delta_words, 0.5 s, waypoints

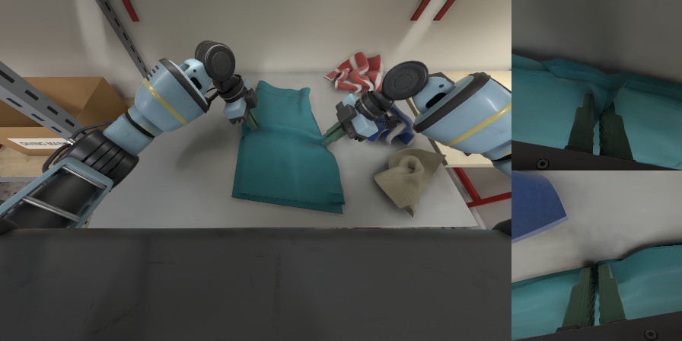R 209 411 312, -46 89 -5, 11 0 -99, 6. L -4 411 366, 41 91 -6, 15 0 99, 7. Base. Head 0 63. Camera 1190, 0 89 46, 100 0 0

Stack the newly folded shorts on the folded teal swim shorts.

R left 2 up 7 near 5 tipaway 5 tipright 1 close 1 L left 3 up 8 near 8 tipaway 5 ccw 1 close 1
